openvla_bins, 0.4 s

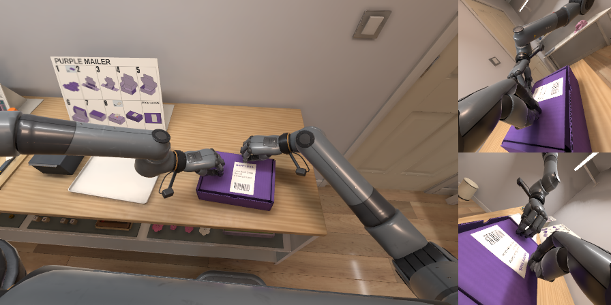R 67 23 683, -35 39 85, -92 -30 -24, 0, tips 16 49 121, 24 53 124, 6 51 124, -13 51 121. L -40 69 651, 36 44 83, -87 48 12, 0, tips 16 -48 121, 24 -53 125, 6 -51 124, -13 -52 121. Base. Camera 1477, 0 -59 -81

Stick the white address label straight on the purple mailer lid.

127 135 124 107 125 131 0 128 128 128 128 128 128 128 128 128 128 128 128 128 128 129 128 128 128 0 128 128 128 128 128 128 128 128 128 128 128 128 128 128 128
